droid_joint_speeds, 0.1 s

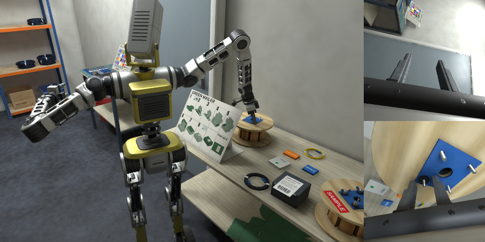R joints 27 134 -106 118 68 -21 123, -19 -605 939, -15 -30 -94, 89 -45 0, 32. L joints -52 57 47 120 -26 20 4, 419 394 1129, 91 -41 0, 0 0 100, 50. Torso joints 479. Base. Camera -1119 223 1620, 84 -29 -46, -34 -94 -2

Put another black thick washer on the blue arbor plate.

[-0.15, 0.09, 0.11, 0.04, 0.23, 0.06, -0.16, 0.72, 0.00, 0.00, 0.00, -0.01, 0.00, 0.00, 0.00, 0.55, 0.000, 0.000, 0.000, 0.00]
